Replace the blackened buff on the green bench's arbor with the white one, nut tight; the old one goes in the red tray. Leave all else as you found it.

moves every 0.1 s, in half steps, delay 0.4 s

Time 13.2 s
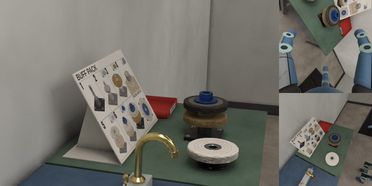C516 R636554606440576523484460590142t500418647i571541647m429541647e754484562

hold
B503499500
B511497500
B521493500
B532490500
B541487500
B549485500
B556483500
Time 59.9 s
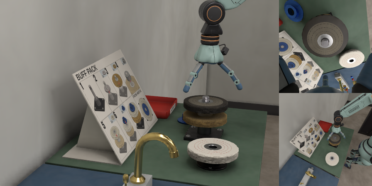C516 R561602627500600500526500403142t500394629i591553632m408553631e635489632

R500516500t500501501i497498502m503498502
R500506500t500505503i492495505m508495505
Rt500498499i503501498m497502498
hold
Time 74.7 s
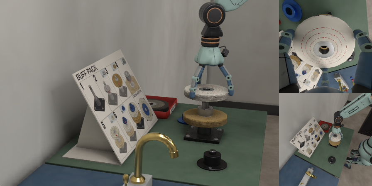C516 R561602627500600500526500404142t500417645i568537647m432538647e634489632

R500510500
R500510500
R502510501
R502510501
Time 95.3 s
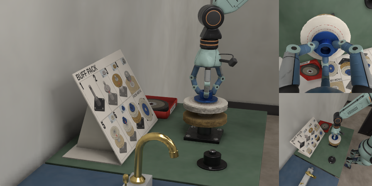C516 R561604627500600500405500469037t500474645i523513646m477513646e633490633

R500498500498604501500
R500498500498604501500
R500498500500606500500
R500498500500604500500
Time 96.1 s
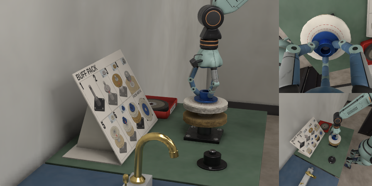C516 R561604627500600500472500596037t500474645i523513646m477513646e632490633

R500498500500606500500
R500498500499606502500
R500498500499600502500
R500498500500560500500
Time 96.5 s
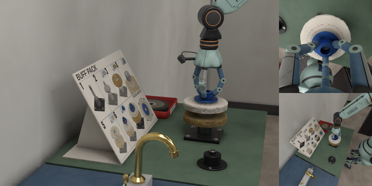C516 R561604627500600500549500587037t500474645i523513646m477513646e632490633

R500498500500520500500
hold
hold
hold
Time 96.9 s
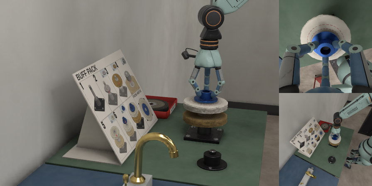C516 R561604627500600500595500532037t500474645i523513646m477513646e633490633

hold
R500496500
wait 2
R500496500500498500500t500510496i486492494m514492494
R500496500500496500500t500499500i499500500m501500500
R500496500500490500500t500498500i502501500m498501500
R500496500500482500500t500496500i504502500m497502500
R500498500500466500500t500490500i509504500m492505500
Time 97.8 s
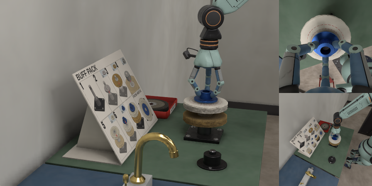C516 R561604627500600500596500529037t500474645i523513646m477513646e632490633

R500500500500448500500t500490501i509505500m491506500
R500500500500426500500i507503500m493504500
R500500500502406501500
R500500500502396501500
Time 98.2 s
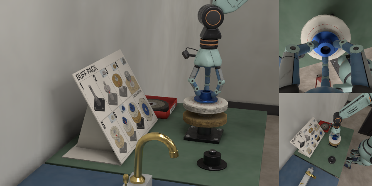C516 R561603627500600500593500537042t500471646i525515646m475514646e633490633

R500500500501396498500
R500500500501396498500
R500500500500396500500
R500500500500394500500
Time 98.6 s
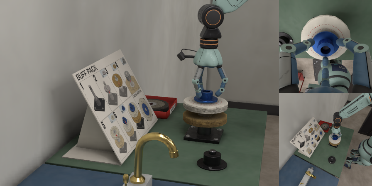C516 R560603627500600500561500579061t500462647i534519646m466519646e633490633

R500500500502396501500
R500500500502396501500
R500500500500396500500
R500500500501396498500
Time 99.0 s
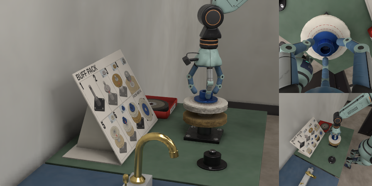C516 R560603627500600500486500599062t500461647i534519646m466519646e633490633

R500500500501394498500
R500500500500394500500
R500500500502396501500
R500500500502396501500
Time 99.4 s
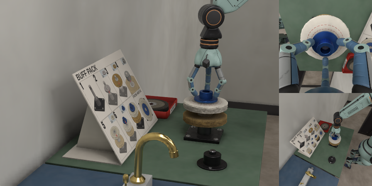C516 R561603627500600500420500560062t500461647i534519646m466519646e633489633

R500500500501396498500
R500500500501394498500
R500500500502396501500
R500500500502396501500
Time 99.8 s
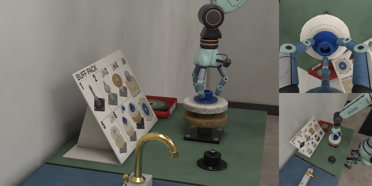C516 R561603627500600500401500484062t500461647i534519646m466519646e633489633

R500500500500394500500
R500500500500394500500
R500500500502396501500
R500500500502394499500
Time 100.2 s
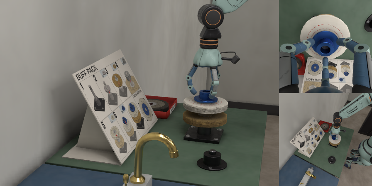C516 R561603627500600500442500419062t500461647i534519646m466519646e633490633

R500500500502396499500
R500500500500396500500
R500500500500396500500
R500500500500396500500
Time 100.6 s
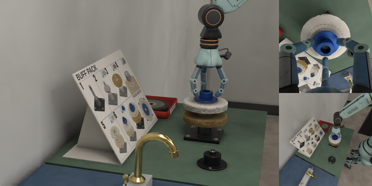C516 R561603627500600500518500402062t500461647i534519646m466519646e633489633

R500500500500402500500
R500500500502440501500
hold
R500500500500498500500
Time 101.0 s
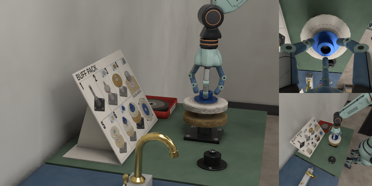C516 R561603627500600500583500444062t500461647i534519646m466519646e633490633

hold
hold
hold
hold
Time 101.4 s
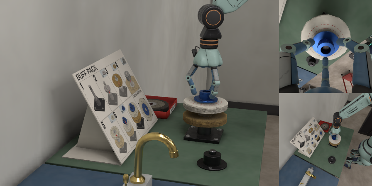C516 R561603627500600500599500488062t500461647i534519646m466519646e633490632

hold
R500502500
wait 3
R500500500500502500500t500512500i490495500m510495500
R500500500500504500500
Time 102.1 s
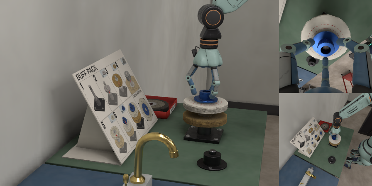C516 R561604627500600500599500487062t500461647i534519646m466519646e633490633

R500500500500510500500t500512500i490495500m510494500
R500500500500518500500i496498500m504498500
R500500500500534500500t500500499m504498500
R502500501500552500500t500505498i493496498m506496498
R502500501498574499500t500514494i482490492m516490492
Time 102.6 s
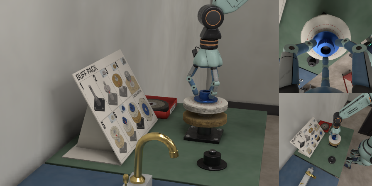C516 R561604627500600500599500486047t500470647i528516647m472516646e633490633

R500500500498594499500t500523490i473486486m524484486
R500500500500602500500t500524489i472486484m526484485
R500500500500606500500i473486485
R501498498499606502500t500522490i474485485
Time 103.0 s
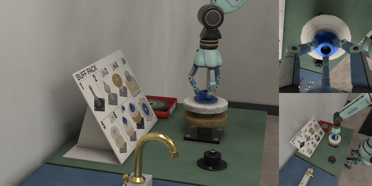C516 R561604627500600500592500461040t500472647i525514647m476515647e633490632

R501498498499606502500i475485486m524484486
R501500498498606499500i475486486
R500498500498606499500
R500498500500604500500
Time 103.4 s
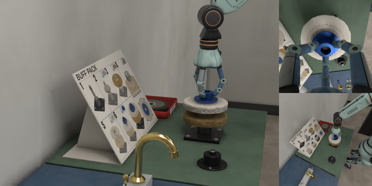C516 R561604628500600500541500409036t500474646i523513646m477514646e632490633

R501498498499604502500
R499498498498606501500
R498498499498606501500
R498498499500606500500
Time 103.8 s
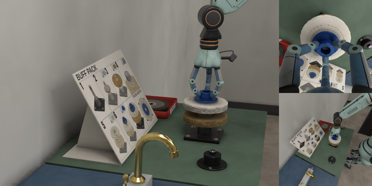C516 R561604628500600500464500407036t500474646i523513646m477513646e632490633

R498498499500604500500
R498498499498606501500
R500498500499604502500
R498498499499604502500
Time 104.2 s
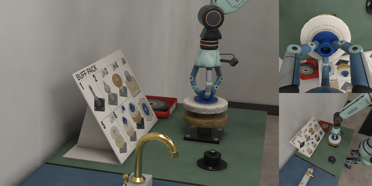C516 R561604628500600500408500461036t500474646i523513646m477513646e633490633

R498498499499606502500
R500498500499606502500
R500498500499604502500
R500498500499606502500
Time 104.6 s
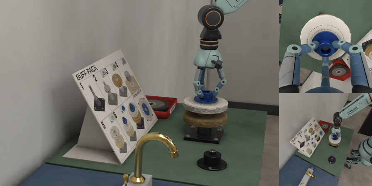C516 R561604627500600500407500538036t500474646i523513646m477513646e632490632

R500498500498606499500
R500498500498606499500
R500498500500604500500t500521491i476485486
R500498500502604501500
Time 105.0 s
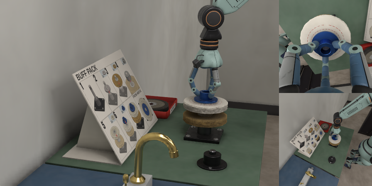C516 R561604627500600500462500592036t500474646i523514646m477513646e632490632

R500498500499604502500
R500498500499606502500
R500498500500598500500
R500498500500562500500
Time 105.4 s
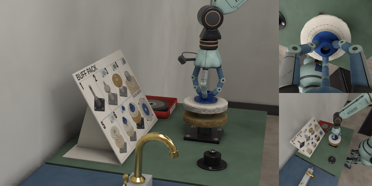C516 R561604627501600500540500592036t500474646i523513646m477513646e632490633

R500498500500522500500
hold
hold
hold
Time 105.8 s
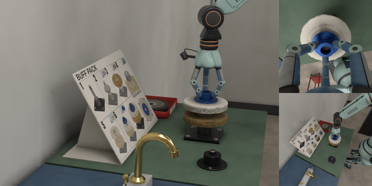C516 R561604627500600500589500545036t500474646i523513646m477513646e632490633

Ri476485487m523485487
hold
R500496500
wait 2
R500496500500498500500t500511496i487492494m512492494
R500496500500494500500t500499500i499500500m501500500
R500496500500490500500t500498500i502501500m498501500
R500498500500482500500t500496500i504501500m497502500
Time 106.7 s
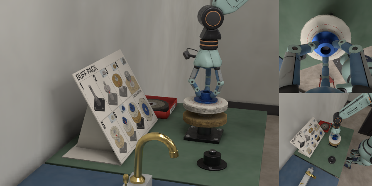C516 R561604627500600500596500529036t500474646i523513646m477513646e632490633

R500500500500466500500t500490500i509504500m492505500
R500500500500448500500t500489500i510505500m490506500
R500500500502426501500t500492500i507504500m493504500
R500500500502406501500i503502500
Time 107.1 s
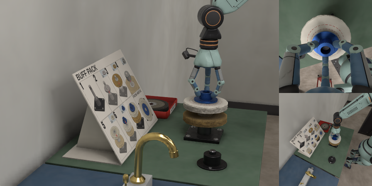C516 R561604627500600500594500534041t500472646i525515647m475514646e632490633

R502500501501398498500
R500500500501396498500
R500500500500394500500
R500500500500396500500
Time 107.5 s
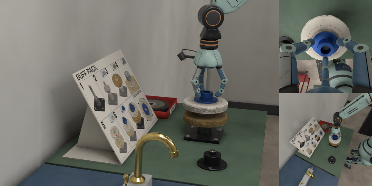C516 R560604627500600500568500573061t500461647i534519647m466519646e633490633

R500500500500396500500
R500500500502396501500
R500500500502396501500
R500500500501396498500
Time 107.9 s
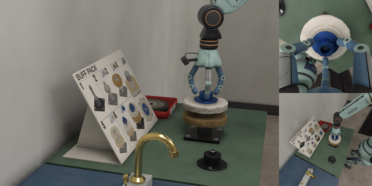C516 R561604627500600500496500600062t500461647i534519647m466519646e632490633

R500500500501396498500
R500500500500396500500
R500500500500394500500
R500500500502394501500
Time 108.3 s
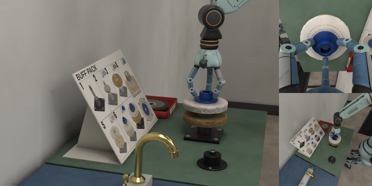C516 R561604627500600500426500567062t500461647i534519647m466519646e633490632

R500500500502396501500
R500500500501396498500
R500500500501396498500
R500500500502394501500
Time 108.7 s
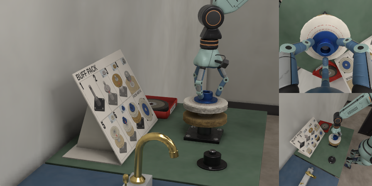C516 R561604627500600500400500494062t500461647i534519647m466519646e633490633

R500500500502396501500
R500500500500396500500
R500500500500394500500
R500500500502396501500
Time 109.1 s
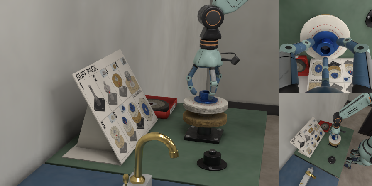C516 R561604627500600500435500424062t500461647i534519647m466519646e632490633

R500500500502396499500
R500500500502396499500
R500500500500394500500
R500500500500394500500
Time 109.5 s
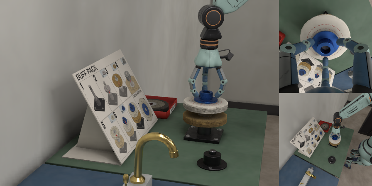C516 R561604627500600499508500400062t500461647i534519647m466519646e633490633

R500500500500396500500
R500500500502404501500
R500500500502440501500
R500500500500478500500
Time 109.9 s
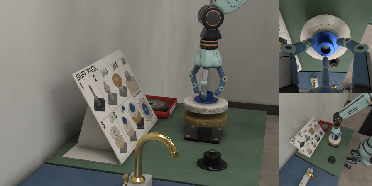C516 R561604627500600500577500436062t500461647i534519647m466519646e632490633

hold
hold
hold
hold
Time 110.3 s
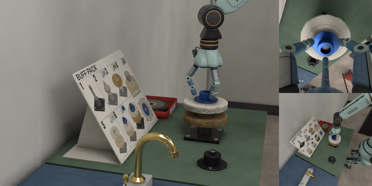C516 R561604627500600500599500487062t500461647i534519647m466519646e633490632

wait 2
R500502500
hold
R500500500
hold
Rt500512500i490494500m510494500
R500500500500502500500
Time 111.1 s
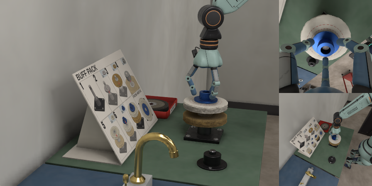C516 R561604627500600500599500487062t500461647i534519647m466519646e632490633

R500500500500508500500t500512500i489494500m510494500
R500500500500514500500t500503499i496498499m503498499
R500500500500526500500t500510496i487493494m512493495
R500500500500542500500t500518492i477487488m522487489
R500500500500562500500t500523489i471485483m527484484
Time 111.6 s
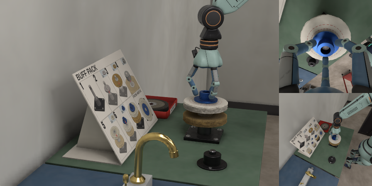C516 R561604627500600500599500486047t500469647i528516647m472516646e632490633

R500500500500584500500t500522490i472485484m526484485
R500498500498600499500
R501498498498606501500
R501498498500604500500
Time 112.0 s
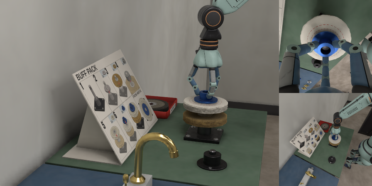C516 R561604627500600500594500466037t500474646i524513646m477514646e632490633

R500498500500606500500
R500498500500606500500
R501498498498606501500
R501498498498604501500
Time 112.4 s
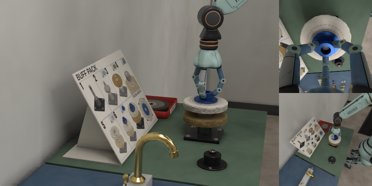C516 R561604628500600500550500413036t500474646i523513646m477513645e632490633

R500498500500606500500
R498498499500606500500
R498498499498604501500
R500498500498604501500
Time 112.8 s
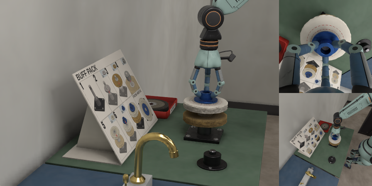C516 R561604627500600500473500404036t500474646i523512646m477513645e632490633

R498498499499604502500
R498498499500604500500
R498498499499604502500
R498498499499606502500
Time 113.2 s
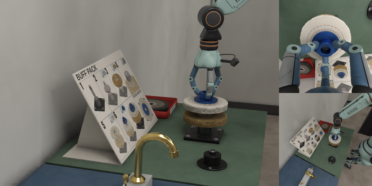C516 R561604627500600500412500452036t500474646i523513646m477513645e632490633

R500498500499606502500
R500498500498604501500
R500498500498604501500
R500498500500604500500
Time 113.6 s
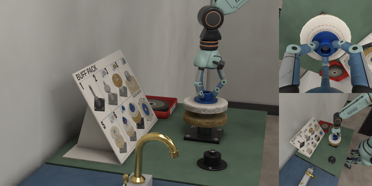C516 R561605627500600500404500529036t500474646i523513646m477513645e632490632

R500498500500606500500
R500498500500606500500
R500498500499606502500
R500498500499606502500
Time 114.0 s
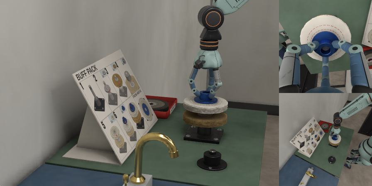C516 R561605627500600500454500589036t500474646i523513646m477513645e632490633

R500498500500604500500
R500498500500604500500
R500498500500604500500
R500498500500582500500i472486484m525483485
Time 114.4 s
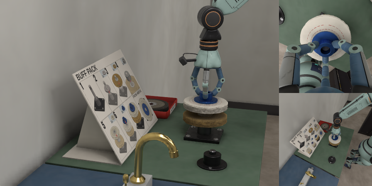C516 R561605627500600500531500595036t500474645i523513646m477513645e632490633

R500498500500540500500
hold
hold
hold
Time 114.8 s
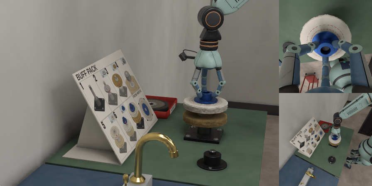C516 R561605627500600500589500545036t500474646i523513646m477513645e632490633

hold
hold
R501496498
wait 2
Rt500511496i486492494m514491494
R500496500500496500500t500501500i499500500m501500500
R500496500500490500500t500498500i502501500m498501500
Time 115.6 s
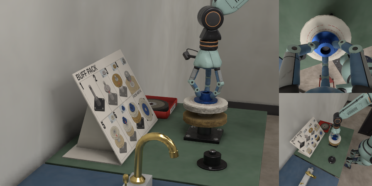C516 R561605627500600500596500529036t500474646i523513646m477513645e632490633

R501498498500482500500t500496500i503502500m497502500
R501498498500466500500t500490500i509504500m492505500
R500500500500448500500t500489500i510505500m492506500
R500500500500426500500i508504500
R500500500502408501500t500497500i503502500m497502500
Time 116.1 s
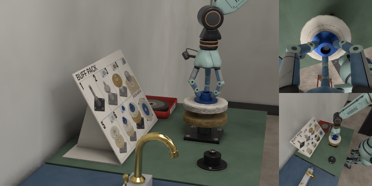C516 R561604627500600500594500534041t500472646i525515646m475514646e632490633

R500500500502400501500
R500500500500400500500
R500500500501398498500
R499500502502398499500
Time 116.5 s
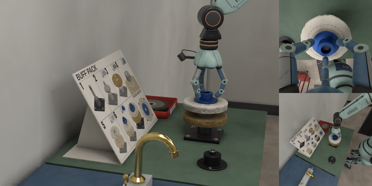C516 R561604627500600500569500573061t500461646i534520646m467519646e632490632

R500500500500398500500
R500500500500398500500
R500500500500396500500
R500500500500398500500
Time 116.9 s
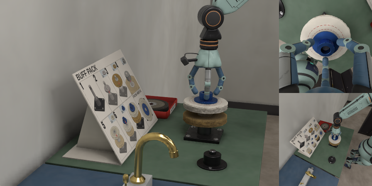C516 R561604627500600500499500600061t500461646i534520646m467519646e632490632

R500500500502398501500
R500500500502398499500
R500500500501398498500
R500500500500398500500
